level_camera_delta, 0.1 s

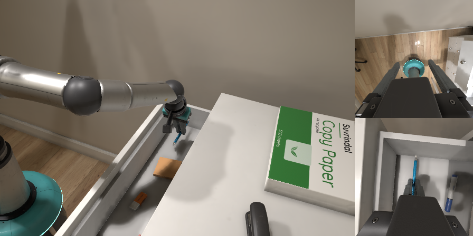R 24 741 792, 13 94 31, 92 0 -40, 8. L -422 405 1139, 0 100 0, 92 0 -40, 80. Camera 802, 1 65 76, 100 -1 0

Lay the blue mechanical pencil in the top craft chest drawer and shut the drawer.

R500506500500500500498
